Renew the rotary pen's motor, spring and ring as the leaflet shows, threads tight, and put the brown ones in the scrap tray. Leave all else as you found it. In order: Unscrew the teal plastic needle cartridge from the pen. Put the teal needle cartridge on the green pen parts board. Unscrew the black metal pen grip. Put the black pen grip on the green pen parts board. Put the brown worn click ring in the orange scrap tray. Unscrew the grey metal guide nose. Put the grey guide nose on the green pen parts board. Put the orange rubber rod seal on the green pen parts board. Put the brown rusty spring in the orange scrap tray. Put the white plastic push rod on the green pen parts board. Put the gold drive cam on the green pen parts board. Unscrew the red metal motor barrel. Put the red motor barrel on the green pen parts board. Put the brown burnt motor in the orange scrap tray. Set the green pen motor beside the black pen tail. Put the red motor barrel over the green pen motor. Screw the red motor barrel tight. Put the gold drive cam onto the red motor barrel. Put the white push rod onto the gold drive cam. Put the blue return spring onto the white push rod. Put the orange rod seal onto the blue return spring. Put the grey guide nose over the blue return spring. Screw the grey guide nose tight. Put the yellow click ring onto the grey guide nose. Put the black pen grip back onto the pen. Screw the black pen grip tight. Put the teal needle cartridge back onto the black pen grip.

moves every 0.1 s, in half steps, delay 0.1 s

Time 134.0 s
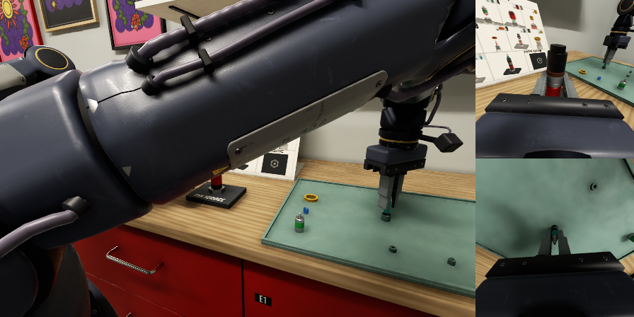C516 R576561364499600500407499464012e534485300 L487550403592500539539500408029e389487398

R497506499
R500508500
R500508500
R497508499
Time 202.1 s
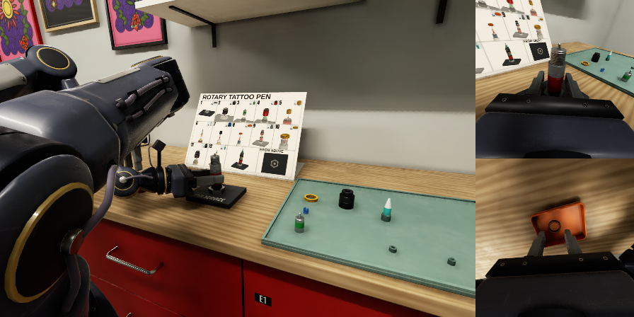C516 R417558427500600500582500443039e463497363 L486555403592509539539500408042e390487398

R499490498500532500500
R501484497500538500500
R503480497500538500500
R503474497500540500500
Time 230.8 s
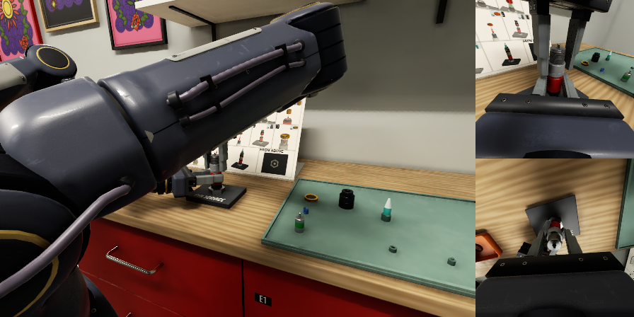C516 R483550401500600500568500427040e519487332 L486555403592509539539500408029e390487398

R499498498500606500500
R499498498500606500500
R497498499500608500500e490484502
R499498498500608500500
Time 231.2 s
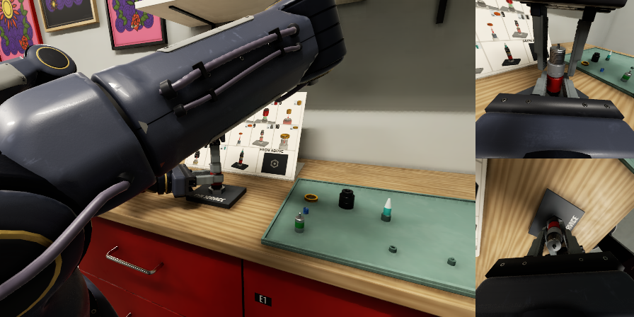C516 R483550401500600500495500400040e518483331 L486555403592509539539500408029e390487398

R499498498500608500500e492486501
R499498498500608500500
R498500496500608500500
R497498499500606500500e488484503
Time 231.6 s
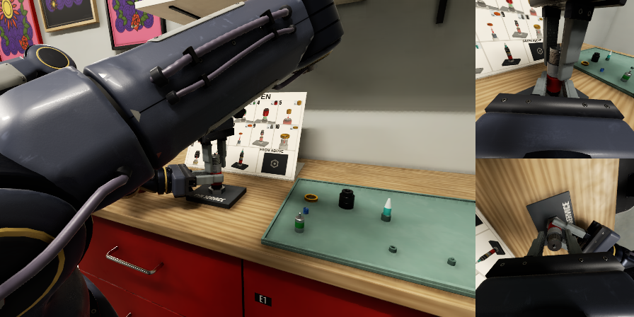C516 R483551401500600500425500434040e516479331 L486555403592509539539500408029e390487398

R497498499500610500500
R499498498500610500500
R499498498500608500500e487484501
R497498499500608500500
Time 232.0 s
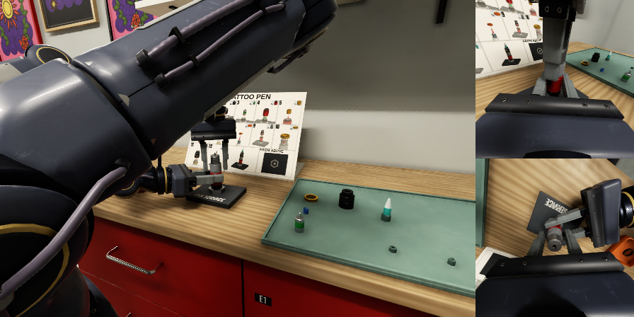C516 R483550401500600500400500508040e513474330 L486555403592509539539500408029e390487398

R499500498500606500500
R499498498500608500500e486482502
R499498498500608500500
R499498498500608500500
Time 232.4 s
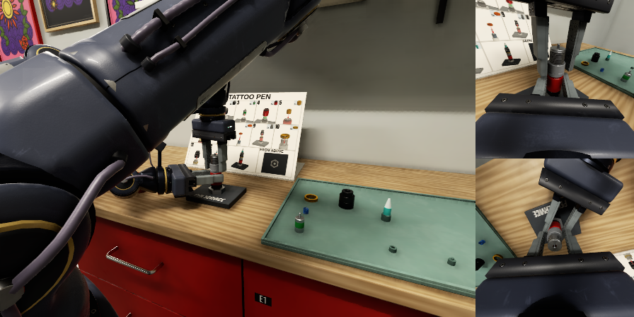C516 R483551401500600500437500577040e509470331 L486555403592509539539500408029e390487398

R499498498500608500500e483484501
R497498499500610500500
R497498499502608499500
R499496498502608499500e481484501
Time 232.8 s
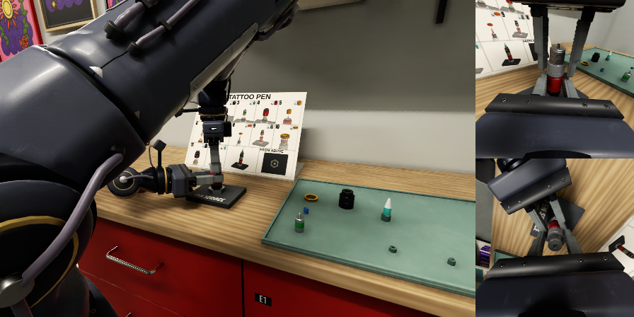C516 R483551401500600500512501599040e505465331 L486555403592509539539500408029e390487398

R499498498500602500500
R501500497500588500500
R499498498500564500500
R499498498500534500500
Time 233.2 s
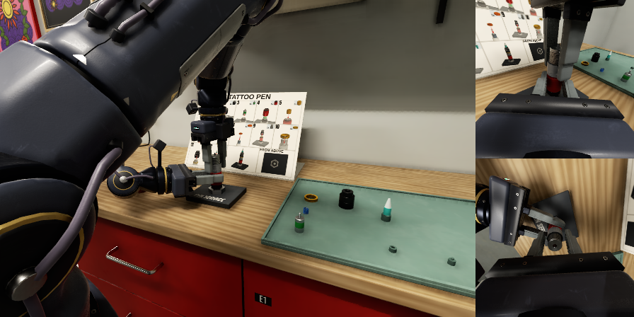C516 R484551401500600500572500569040e501462330 L486555403592509539539500408029e390487398

hold
hold
R499498498500500500460
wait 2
R499500498
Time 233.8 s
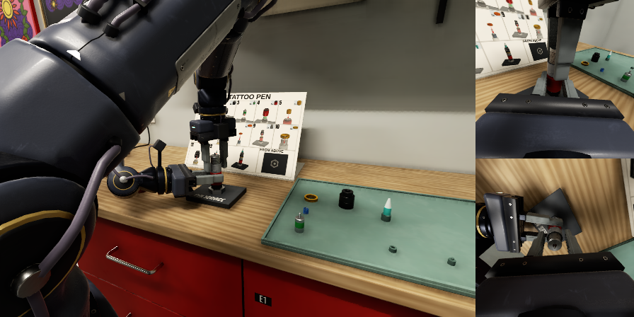C516 R483550401500600500579501562039e501462331 L486555403592509539539500408029e390487398

hold
hold
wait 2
R499496498502484499500
R497492499502468499500
